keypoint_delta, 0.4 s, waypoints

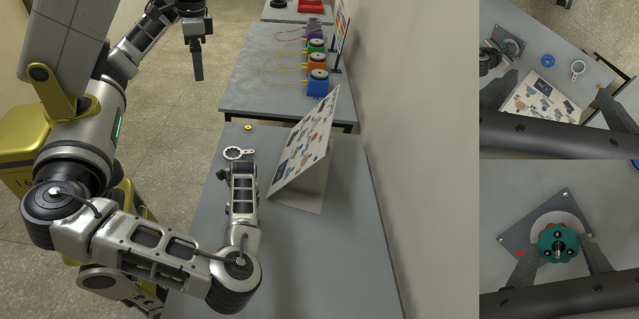R 8 710 468, 0 100 1, 50 -1 86, 56. L -109 320 672, 0 100 0, -18 0 98, 110. Base. Camera 786, 0 70 71, 100 0 0

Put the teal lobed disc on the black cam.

R501504500501501503497501496 L500500500 B500500500
